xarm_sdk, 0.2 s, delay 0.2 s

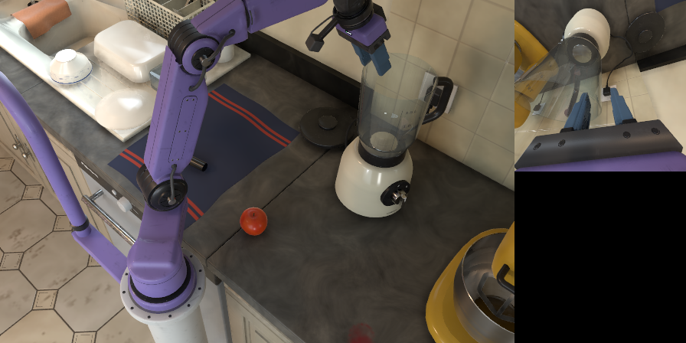R 531 -83 343, 37 -24 -90, 27 95 -14, 38. Camera -216 -473 971, 47 45 -76, 68 -74 -2
arm.set_servo_cartesian([530.6, -82.7, 343.3, -171.0, 24.8, 167.8])
arm.set_gripper_position(342)

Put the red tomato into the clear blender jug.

arm.set_servo_cartesian([462.6, -64.2, 383.7, -171.0, 24.7, 167.8])
arm.set_gripper_position(477)
